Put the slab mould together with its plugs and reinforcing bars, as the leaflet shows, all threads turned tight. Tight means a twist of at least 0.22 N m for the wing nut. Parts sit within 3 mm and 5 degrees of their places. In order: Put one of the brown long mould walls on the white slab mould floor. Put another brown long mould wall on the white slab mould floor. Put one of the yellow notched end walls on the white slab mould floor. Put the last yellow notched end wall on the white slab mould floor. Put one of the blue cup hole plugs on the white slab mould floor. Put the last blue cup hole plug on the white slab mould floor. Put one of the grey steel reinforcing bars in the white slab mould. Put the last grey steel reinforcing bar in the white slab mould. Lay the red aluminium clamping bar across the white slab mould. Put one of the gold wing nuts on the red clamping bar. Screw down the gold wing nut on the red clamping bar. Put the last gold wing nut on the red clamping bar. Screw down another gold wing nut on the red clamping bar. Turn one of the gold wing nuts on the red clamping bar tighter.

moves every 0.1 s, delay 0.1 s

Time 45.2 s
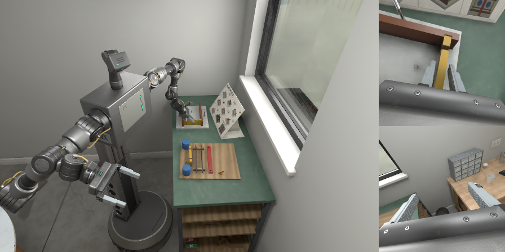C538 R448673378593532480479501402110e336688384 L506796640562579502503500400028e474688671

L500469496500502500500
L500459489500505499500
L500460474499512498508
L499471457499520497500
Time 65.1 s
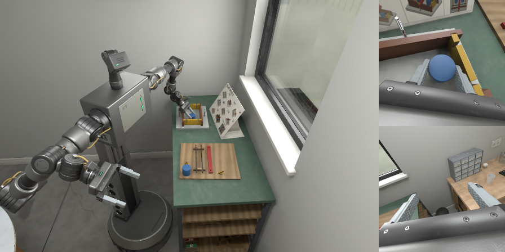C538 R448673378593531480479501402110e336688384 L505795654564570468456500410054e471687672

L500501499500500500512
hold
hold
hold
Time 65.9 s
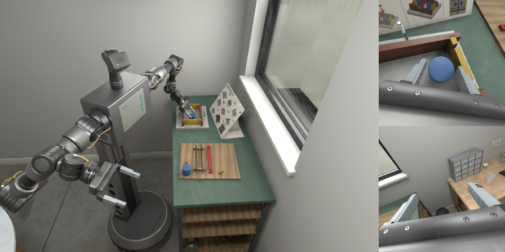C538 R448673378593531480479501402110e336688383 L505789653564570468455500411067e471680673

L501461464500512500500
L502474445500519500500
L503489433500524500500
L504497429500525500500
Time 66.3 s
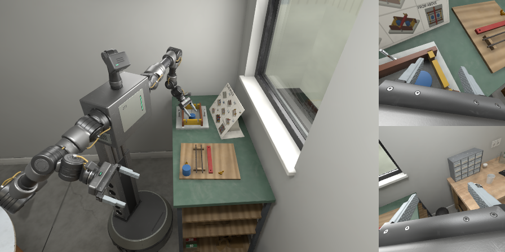C538 R448673378593531480478501402110e336688383 L505778637557570457440500420078e470669673

L505500428499524500500
L506501429499523500500
L507500430500521501500
L508500429500520500500
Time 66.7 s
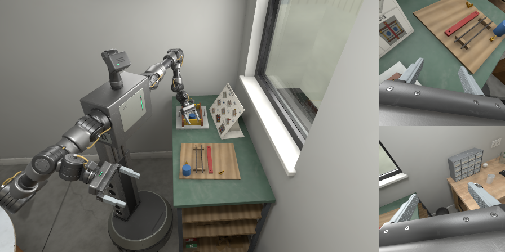C538 R448673378593532480478501402110e337688383 L508778606539570440416500446078e472672672

L507500430500518500500
L506500431499517500500
L505500432500515501500
L502500432500514501500
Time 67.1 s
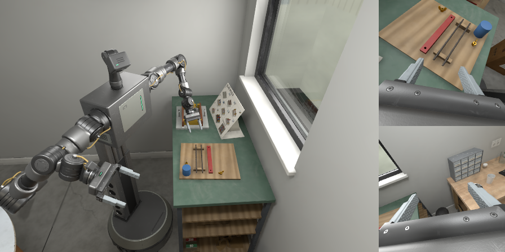C538 R448673378593532480479501402110e337688383 L510778578524570432406500467078e478687669

L498500431500513500500e528545475
L494500431500511500500
L490500431500510500500
L485500433500508500500
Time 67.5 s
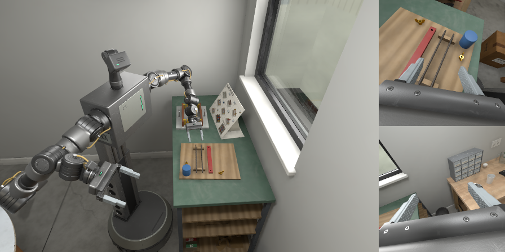C538 R448673378593532480478501402110e337688383 L509778554514570430402500481078e487701661

L480500435500507500500
L475499436500505500500
L473502440500504500500e523536448
L473507445500503500500
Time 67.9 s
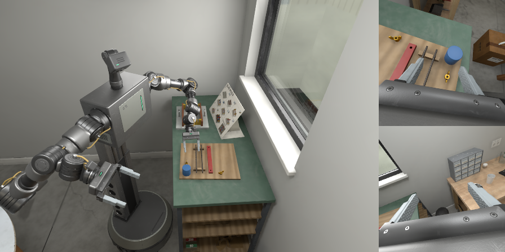C538 R448673378593532480478501402110e336688383 L499779525507570428400500490078e500721638

L479514458500503500500
L487520474
L494518490
L498510498
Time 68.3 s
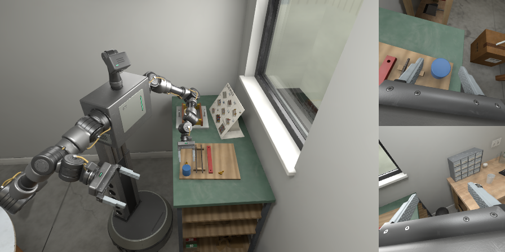C538 R448673377593532480479501402110e337688383 L493785513505570429400500493078e501729627

hold
hold
hold
hold
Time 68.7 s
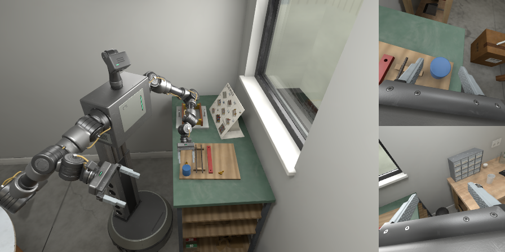C538 R448673378593532480479501402110e337688383 L493786513505570428400500493078e500731626

L500500500
L500506499
L500518495
L499526492500500501500
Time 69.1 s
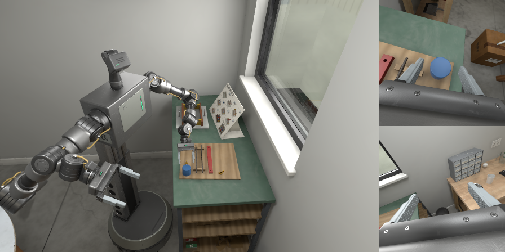C538 R448673378593531480479501402110e336688383 L493789512505570428400500493078e499733625

L499528491
L500522493
hold
L500503500
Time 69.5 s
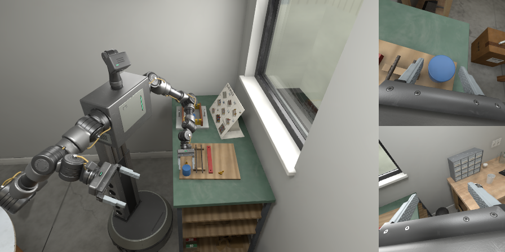C538 R448673378593532480479501402110e336688383 L493797509505570428400499493078e497738623

hold
L500500500500500500460
L500500500500500500460
L500500500500501500460
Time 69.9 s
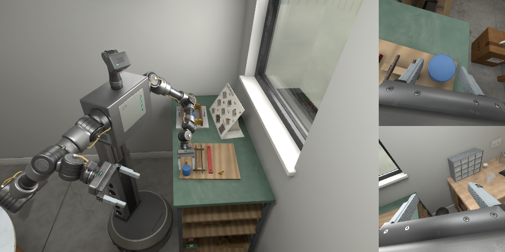C538 R448673378593532480479501402110e337688383 L493797510505570428400499493077e497738622

hold
L500499500500500500460
L500500500500500500490
L500500500500500500490
L500500500500500500490
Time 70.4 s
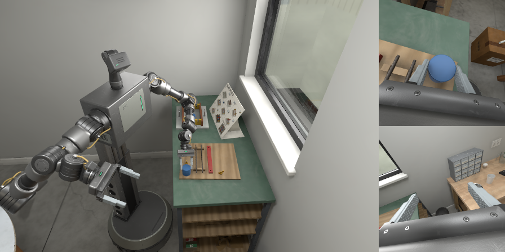C538 R448673378593531480479501402110e337688383 L493797509504570428400499494054e497738622

hold
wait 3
L500487500
L500473500
L501456500
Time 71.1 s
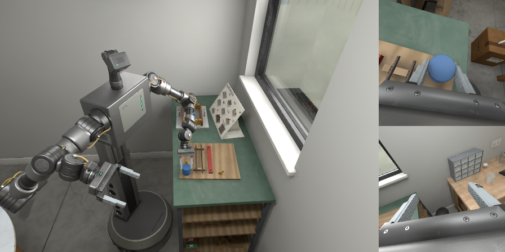C538 R448673378593532480479501402110e337688383 L493795509504570428400499493054e497737623

L504448504500499500500
L516449515500495500500
L530457529500490500500e513460525
L542472541500487500500
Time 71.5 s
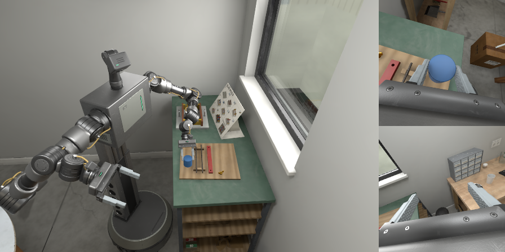C538 R448673377593531480479501402110e336688383 L499774515509570429401500487054e505724628

L547484547500485500500
L548492550500484500500
L548494551500483500500
L546496553500482499500
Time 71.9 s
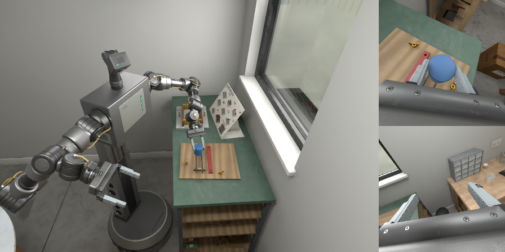C538 R448672378593531480479501402110e337688383 L517769534524570433406499466054e500712644

L544496556500481499500
L537497559500480500500
L533497562500479500500
L526498565500478499500
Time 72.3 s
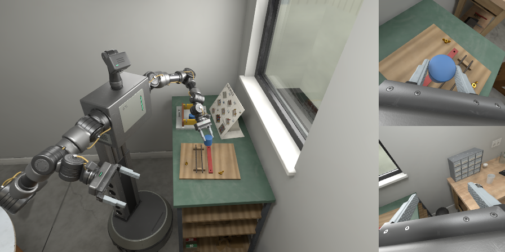C538 R448673378593531480479501402110e337688383 L532768554539570440417499445054e493703655

L521499568500477499500
L513499570500476500500
L507500571500475500500
L499501570501475500500
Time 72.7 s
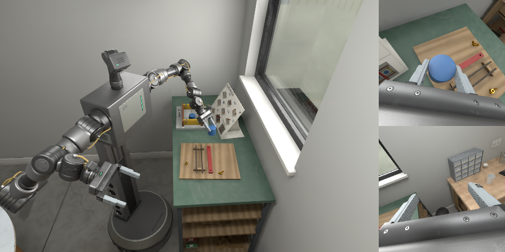C538 R448673378593531480479501402110e337688383 L540768584558570458441499419054e481688667

L492503571501475500500
L487503570500476500500
L483503569500476499500
L480503568500476499500e485479506
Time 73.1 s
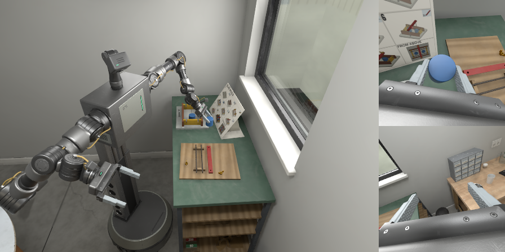C538 R448673378593531480479501402110e337688383 L536769609567570476467499406054e475677671

L477503566500476500500e487482504
L474503566500477500500
L471504565501477500500
L471502565501477499500
